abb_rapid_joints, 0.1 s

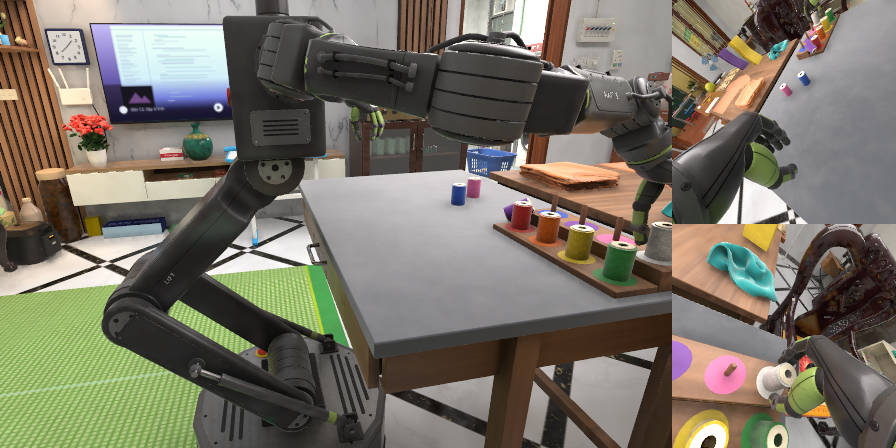R joints 71 62 -77 87 53 -59 51, 579 -403 812, 1 0 -100, 96 -30 1, 46, tips 15 16 124, 24 77 125, 7 77 125, -10 40 66, -21 39 60. L joints 89 112 -90 131 108 -51 -29, 305 356 892, 7 -6 -100, -76 65 -9, 30, tips 15 -25 124, 21 -69 126, 4 -69 125, -12 -69 122, -28 -72 109. Torso joints 319. Base. Camera -14 -855 1041, 16 93 -33, 98 -18 -2
T_ROB_R: MoveAbsJ [71.2,62.1,-77.3,87.3,53.3,-58.7,50.9], vmax, fine, tool0;
T_ROB_R: g_MoveTo 45.8;
T_ROB_R: Set_thumb [14.6,16.3,124.3];
T_ROB_R: Set_index [24.1,77.3,125.3];
T_ROB_R: Set_middle [6.6,76.9,125.4];
T_ROB_R: Set_ring [-10.3,40.2,65.9];
T_ROB_R: Set_little [-21.5,39.3,59.5];
T_ROB_L: MoveAbsJ [89.4,112.3,-90.4,131.0,108.3,-50.8,-28.8], vmax, fine, tool0;
T_ROB_L: g_MoveTo 29.6;
T_ROB_L: Set_thumb [14.8,-24.7,124.4];
T_ROB_L: Set_index [21.1,-69.2,125.6];
T_ROB_L: Set_middle [3.9,-69.3,125.5];
T_ROB_L: Set_ring [-12.5,-69.4,121.8];
T_ROB_L: Set_little [-27.7,-71.9,109.4];
Set_torso [318.7];
Set_base [0.0,0.0,0.0];

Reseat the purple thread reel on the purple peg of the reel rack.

T_ROB_R: MoveAbsJ [72.1,62.3,-76.8,87.7,54.0,-59.9,50.2], vmax, fine, tool0;
T_ROB_R: g_MoveTo 46.0;
T_ROB_R: Set_thumb [14.7,16.2,124.3];
T_ROB_R: Set_index [24.0,77.4,125.3];
T_ROB_R: Set_middle [6.6,77.0,125.3];
T_ROB_R: Set_ring [-10.3,40.0,65.8];
T_ROB_R: Set_little [-21.3,39.4,59.5];
T_ROB_L: g_MoveTo 29.5;
T_ROB_L: Set_thumb [15.0,-25.1,124.2];
T_ROB_L: Set_index [21.1,-69.5,125.6];
T_ROB_L: Set_middle [3.9,-68.6,125.3];
T_ROB_L: Set_ring [-12.8,-68.9,121.7];
T_ROB_L: Set_little [-27.7,-72.1,109.4];
Set_base [0.1,0.0,0.0];
